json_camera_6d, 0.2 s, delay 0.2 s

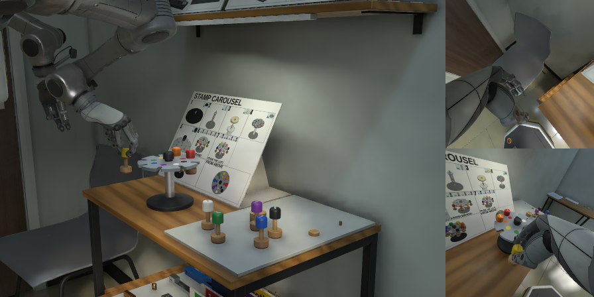R -263 3 1320, 20 86 46, 88 4 -47, 16, tips 16 35 134, 26 68 136, 7 67 135, -11 47 60. L -466 -78 1453, 38 91 -14, 36 -29 -89, 49, tips 13 -18 134, 26 -84 136, 7 -84 136, -11 -43 72. Base. Camera 1238, -1 -98 -22
{"right": {"position": [-0.263, 0.003, 1.320], "rotation": [0.427, -0.501, 0.753, 0.881, 0.044, -0.471], "gripper": 0.016, "thumb": [0.016, 0.035, 0.134], "index": [0.026, 0.068, 0.136], "middle": [0.007, 0.067, 0.135], "ring": [-0.011, 0.047, 0.060]}, "left": {"position": [-0.466, -0.078, 1.453], "rotation": [0.850, -0.285, 0.443, 0.364, -0.290, -0.885], "gripper": 0.049, "thumb": [0.013, -0.018, 0.134], "index": [0.026, -0.084, 0.136], "middle": [0.007, -0.084, 0.136], "ring": [-0.011, -0.043, 0.072]}, "base": [0.000, 0.000, 0.000]}

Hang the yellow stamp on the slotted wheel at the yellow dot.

{"right": {"position": [-0.223, -0.010, 1.381], "rotation": [0.391, -0.519, 0.760, 0.900, 0.039, -0.435], "gripper": 0.002, "thumb": [0.016, 0.048, 0.130], "index": [0.025, 0.061, 0.134], "middle": [0.007, 0.061, 0.133], "ring": [-0.011, 0.046, 0.060]}, "left": {"position": [-0.466, -0.078, 1.453], "rotation": [0.850, -0.285, 0.442, 0.363, -0.291, -0.885], "gripper": 0.049, "thumb": [0.013, -0.019, 0.134], "index": [0.026, -0.084, 0.135], "middle": [0.007, -0.084, 0.136], "ring": [-0.011, -0.044, 0.072]}, "base": [0.000, 0.000, 0.000]}
